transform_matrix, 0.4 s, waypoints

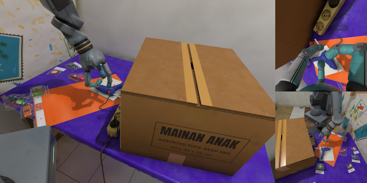R 379 349 118, 41 -29 -87, -71 50 -50, 10, tips 0 0 147, 16 10 109, -17 10 108. Camera 283 -154 480, 33 72 -61, 93 -36 7
matrix: -0.573 -0.709 0.412 0.379 -0.820 0.497 -0.285 0.349 -0.002 -0.501 -0.865 0.118; gripper: 0.010; thumb: 0.000 0.000 0.147; index: 0.016 0.010 0.109; middle: -0.017 0.010 0.108

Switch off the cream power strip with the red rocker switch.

matrix: -0.575 -0.709 0.408 0.365 -0.818 0.498 -0.288 0.358 0.001 -0.499 -0.867 0.130; index: 0.016 0.010 0.108; middle: -0.016 0.009 0.109
